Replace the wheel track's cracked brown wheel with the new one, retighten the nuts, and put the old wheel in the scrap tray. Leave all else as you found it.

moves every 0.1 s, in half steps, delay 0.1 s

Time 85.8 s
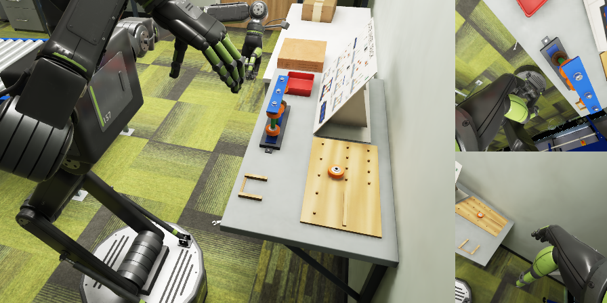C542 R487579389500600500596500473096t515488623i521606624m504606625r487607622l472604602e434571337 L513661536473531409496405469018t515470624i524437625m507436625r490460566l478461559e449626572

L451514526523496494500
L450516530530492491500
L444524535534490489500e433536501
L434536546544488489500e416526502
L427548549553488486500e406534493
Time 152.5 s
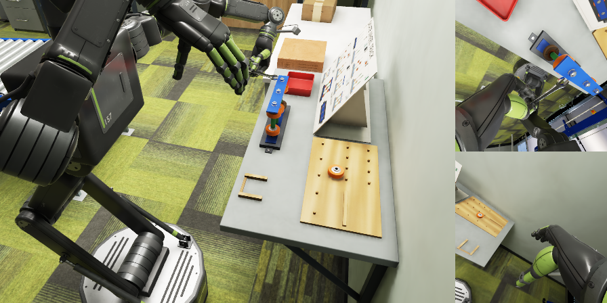C542 R489580389500600500597500474096t515488623i521606624m504606625r487607622l472604602e436571336 L517662539449512415493401490000t514460623i522446625m505446624r489457556l478458551e468609563

hold
hold
hold
hold
hold
hold
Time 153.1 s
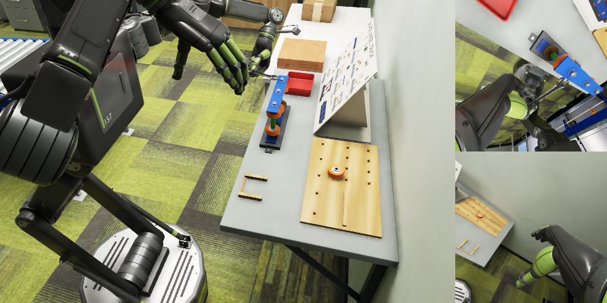C542 R489580389500600500597500474096t515488623i521606624m504606625r487607622l472604602e436571336 L517662539449513415493401489000t514460623i522447625m505446624r489457556l478458551e468609563

hold
L496496497
L497496495
hold
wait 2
L500496500
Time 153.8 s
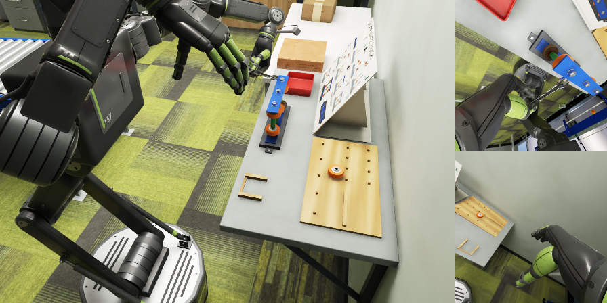C542 R489580389500600500597500474096t515488623i521606624m504606625r487607622l472604602e436571336 L517662539449513415493401489000t514460623i522447625m505446624r489457556l478458551e468609563

L504496499498500502500
L509498497496502501500
L509498495
L507496495
L505496497t501480492
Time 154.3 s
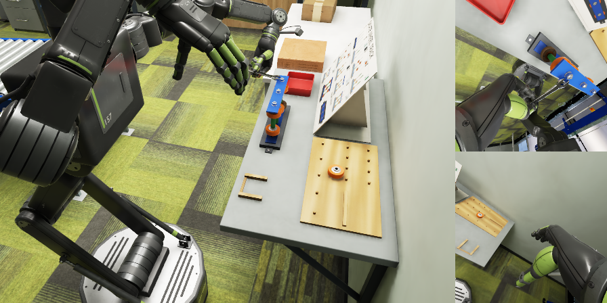C542 R489580389500600500597500474096t515488623i521606624m504606625r487607622l472604602e436571336 L519662538448510415494401491000t514460623i522447625m505446624r489457556l478458551e471610561

L502498498
L505498497
L505496495
L505496495
L503496494
